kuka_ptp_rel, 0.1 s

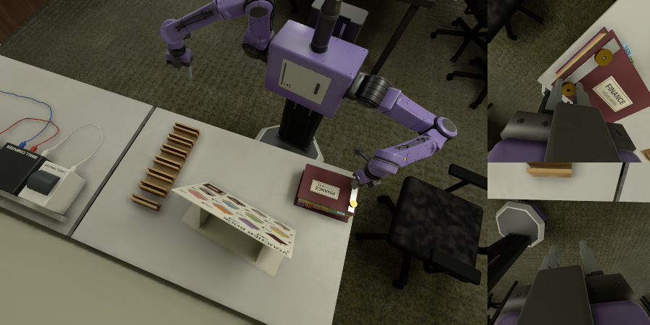R joints 160 -15 -56 125 48 -70 -72, 299 -471 201, 0 0 -100, 37 -93 0, 42. L joints 148 107 41 134 -44 -134 130, 337 373 107, -2 -1 -100, 73 -69 0, 25. Torso joints 631. Base. Camera 886 173 1048, -38 -22 -90, -52 86 1

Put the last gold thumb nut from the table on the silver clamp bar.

L: PTP_REL {A1 0.04, A2 -0.01, A3 -0.28, A4 -0.01, A5 -0.25, A6 0.09, A7 -11.01}
L: GRIP(15.2)
